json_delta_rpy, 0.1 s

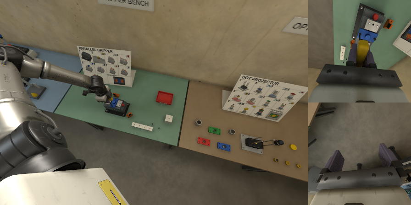R 368 -456 409, 0 0 -100, 0 -100 0, 94. L 254 524 213, 0 0 -100, 79 61 0, 17. Base. Head 45 64. Camera 204 44 941, 31 31 -90, 71 -71 0

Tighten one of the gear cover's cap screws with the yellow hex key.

{"left": {"position": {"x": 0.8, "y": -0.8, "z": 0.0}, "rotation": {"roll": 0.0, "pitch": 0.0, "yaw": 12.8}, "grip": 0.09}}
